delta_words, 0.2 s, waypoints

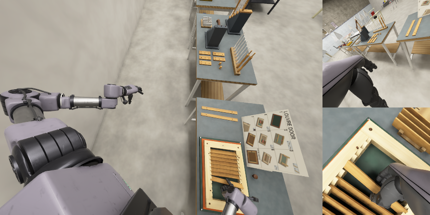R 470 922 -180, 13 70 70, -7 71 -70, 13, tips 15 33 124, 22 61 125, 5 61 125, -11 40 64, -27 38 58. L -188 694 385, 0 100 0, -67 0 -74, 96, tips 15 12 123, 26 -105 124, 5 -106 125, -16 -106 122, -40 -102 103. Base. Camera 954, 0 92 40, 100 0 0

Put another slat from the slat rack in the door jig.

R left 10 up 55 near 48 ccw 1 tipleft 1 open 1t500499500i500500500m500501500r500500502l500500501 L near 1 B500500500
